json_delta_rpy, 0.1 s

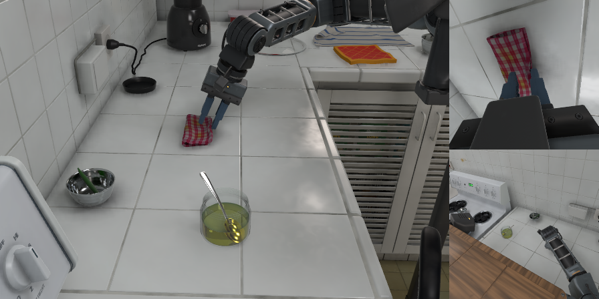R 792 -108 947, 37 -1 -93, -93 3 -37, 23. Camera 730 860 1432, 2 -86 -51, -100 -3 1

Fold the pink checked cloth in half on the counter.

{"arm": {"position": {"x": 0.0, "y": 0.8, "z": 18.1}, "rotation": {"roll": 0.0, "pitch": 1.2, "yaw": 0.0}, "grip": 0.28}}
